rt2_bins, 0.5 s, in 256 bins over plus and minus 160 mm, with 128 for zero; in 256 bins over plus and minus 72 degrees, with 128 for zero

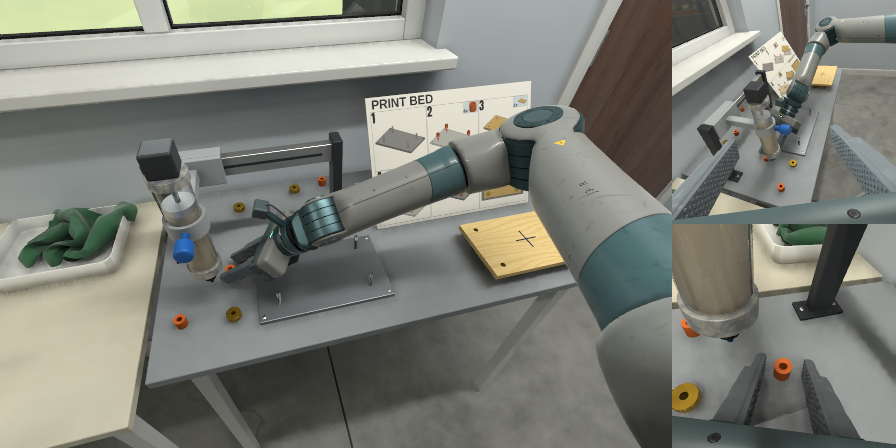R 608 85 25, 31 70 -65, 91 -41 0, 43. L 403 311 391, 37 -82 -44, -91 -41 0, 110. Base. Head -14 44. Camera 134 -18 573, 70 -17 -70, -24 -97 0

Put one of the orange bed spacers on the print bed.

0 129 129 126 128 128 128 169 128 128 128 128 128 128 36 128 128 128 128 128
